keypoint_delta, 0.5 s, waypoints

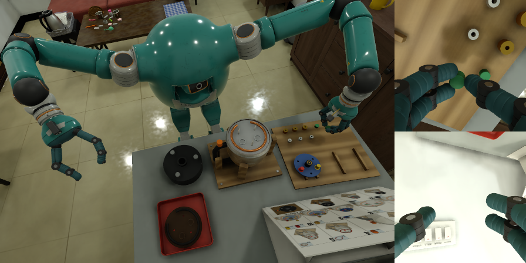R -336 462 205, 53 54 -66, 78 0 62, 50, tips 0 -34 146, 12 33 147, -12 33 147. L 428 702 434, 0 100 1, -55 -1 83, 7, tips 0 13 145, 12 -11 146, -12 -12 146. Base. Camera 784, -9 84 53, 99 11 0

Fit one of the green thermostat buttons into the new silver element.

R500500500504500503497500497t500500500i500500500m500500500 L478365492508499496494499505t500497499i500502499m500503499
